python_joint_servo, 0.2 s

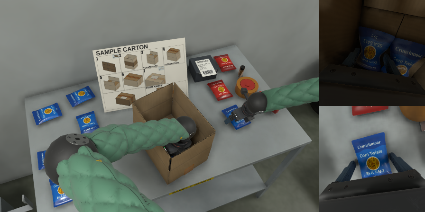R joints 73 43 -114 92 -131 46 70, 796 -262 17, 34 2 -94, 5 -100 0, 100. L joints 79 25 -122 92 -106 68 84, 711 119 33, -4 24 -97, 15 -96 -24, 70. Torso joints 862. Base. Camera 240 385 1110, 55 -25 -80, -39 -92 2
right.servo_j([1.269, 0.749, -1.993, 1.609, -2.282, 0.796, 1.214])
right.gripper.move(0.100)
left.servo_j([1.384, 0.444, -2.126, 1.606, -1.849, 1.190, 1.460])
left.gripper.move(0.070)
torso.move(0.862)
base.move(0.000, 0.000, 0.000)

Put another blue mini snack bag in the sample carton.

right.servo_j([1.269, 0.750, -1.992, 1.608, -2.279, 0.795, 1.212])
right.gripper.move(0.096)
